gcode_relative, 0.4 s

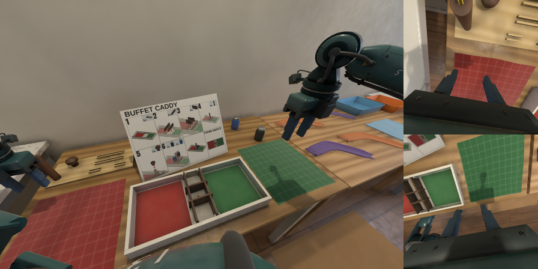R 476 -187 263, 0 0 -100, 50 -87 0, 45. L 245 598 111, -1 0 -100, 45 -89 0, 58. Base. Camera 114 17 502, 78 16 -61, 20 -98 0

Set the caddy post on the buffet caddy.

T2 G91 G1 X32.3 Y45.0 Z-8.5 A0.2 B-0.1 C3.3 S55.1
